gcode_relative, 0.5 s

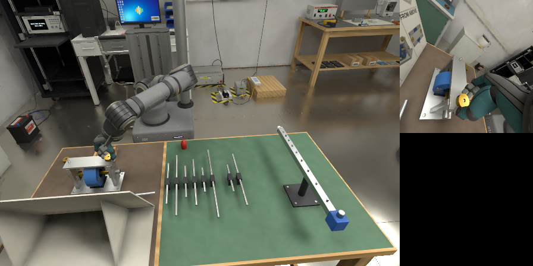R 445 -111 131, 0 0 -100, -56 -83 0, 29, tips 13 19 105, 17 60 105, 3 61 105. Base. Camera 1022 160 637, -80 5 -60, 9 100 -2

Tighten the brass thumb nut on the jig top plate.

G91 G1 X0.3 Y0.8 Z0.7 A-0.1 B0.0 C15.9 S35.5
M100 (thumb) -0.1 1.0 0.0
